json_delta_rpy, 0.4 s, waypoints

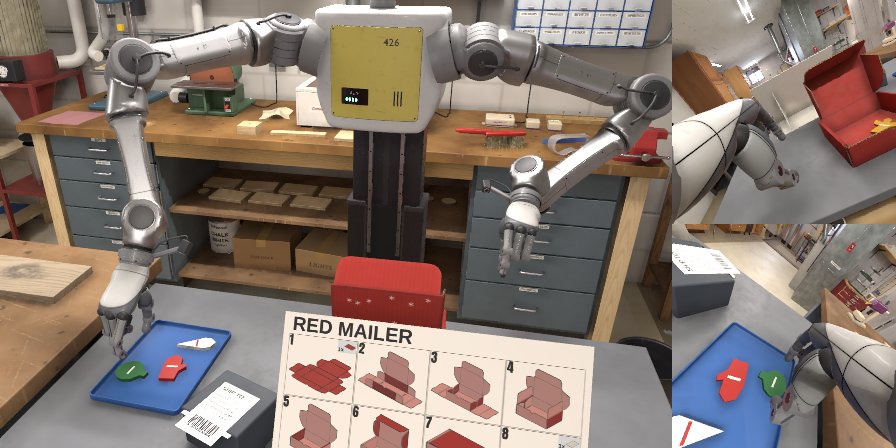R 718 -318 912, -1 0 -100, 100 -2 -1, 40, tips 13 13 128, 16 89 130, 6 47 80, -11 43 71. L 394 335 995, 42 -15 -89, -91 -7 -42, 34, tips 13 -16 134, 16 -86 136, 7 -47 81, -11 -44 72. Base. Camera 1429 289 1568, -86 -26 -43, -28 96 -1

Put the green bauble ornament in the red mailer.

{"right": {"position": {"x": 13.2, "y": -15.1, "z": -22.7}, "rotation": {"roll": -0.2, "pitch": -0.5, "yaw": -0.8}, "grip": 0.39, "thumb": {"thumb_x": 0.3, "thumb_y": -0.2, "thumb_z": 0.0}, "index": {"index_x": 0.0, "index_y": 0.4, "index_z": 0.0}, "middle": {"middle_x": 0.0, "middle_y": 0.0, "middle_z": 0.1}, "ring": {"ring_x": 0.0, "ring_y": 0.0, "ring_z": 0.1}}, "left": {"position": {"x": 0.1, "y": 0.0, "z": 0.0}, "thumb": {"thumb_x": 0.4, "thumb_y": -0.4, "thumb_z": 0.0}, "index": {"index_x": 0.0, "index_y": -0.2, "index_z": 0.0}, "middle": {"middle_x": 0.0, "middle_y": 0.0, "middle_z": 0.1}, "ring": {"ring_x": 0.0, "ring_y": 0.0, "ring_z": 0.1}}, "base": {"forward": 0.0, "left": -0.2, "turn_left": 0.0}}
